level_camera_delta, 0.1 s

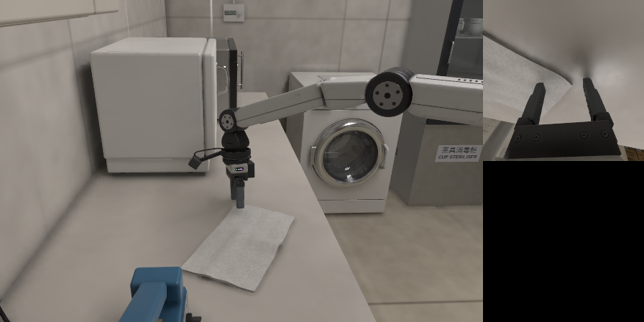R -4 437 784, 4 98 -17, -22 17 96, 54. Camera 461, 1 40 92, 100 -1 0

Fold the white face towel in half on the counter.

R500498500501500500500
